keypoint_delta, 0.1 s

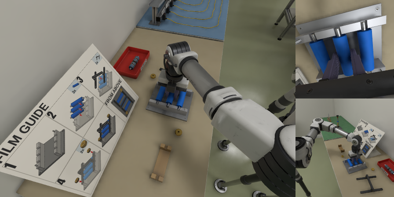R 83 530 377, 0 100 0, 94 0 -34, 25. Base. Camera 576, -3 82 56, 100 4 0

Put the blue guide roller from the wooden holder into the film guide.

R500503500522500492476500509 B500500500
